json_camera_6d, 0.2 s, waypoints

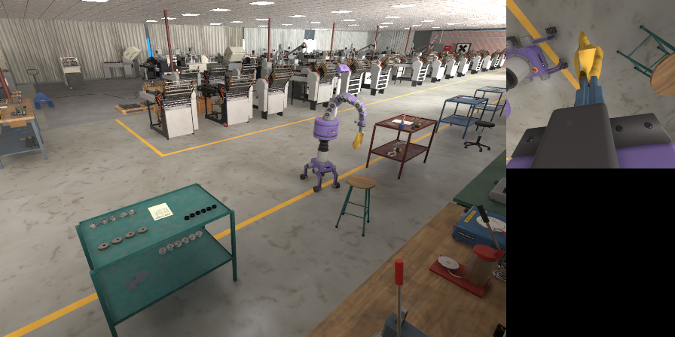R 1360 -467 3367, 1 90 43, 32 41 -86, 2. Base. Camera 1256, 0 -90 -43
{"arm": {"position": [1.360, -0.467, 3.367], "rotation": [0.948, -0.143, 0.283, 0.317, 0.405, -0.857], "gripper": 0.002}, "base": [0.000, 0.000, 0.000]}

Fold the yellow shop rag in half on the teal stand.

{"arm": {"position": [1.360, -0.466, 3.366], "rotation": [0.948, -0.145, 0.284, 0.318, 0.406, -0.857], "gripper": 0.000}, "base": [-0.022, 0.034, 0.026]}
